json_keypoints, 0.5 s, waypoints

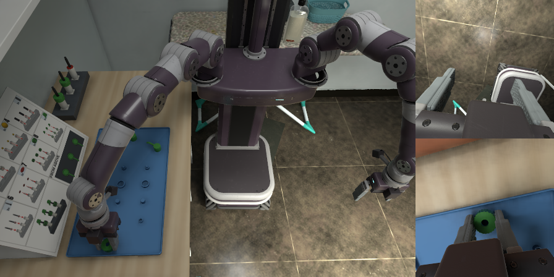R 627 -465 824, 25 0 -97, -1 -100 0, 34. L 451 371 777, 0 0 -100, 0 -100 0, 94. Base. Camera 839 -182 1633, -59 0 -81, -1 100 1
{"right": {"points": [596.3, -465.0, 940.1, 626.9, -437.8, 824.1, 626.4, -491.9, 823.9]}, "left": {"points": [450.9, 371.4, 897.3, 450.6, 314.4, 777.3, 450.6, 428.4, 777.3]}, "base": [0.0, 0.0, 0.000]}

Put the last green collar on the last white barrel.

{"right": {"points": [582.9, -468.9, 961.7, 614.1, -445.7, 845.7, 613.4, -493.3, 845.8]}, "left": {"points": [450.6, 371.3, 897.7, 450.4, 314.1, 777.7, 450.5, 428.1, 777.6]}, "base": [-0.2, -0.5, 0.000]}
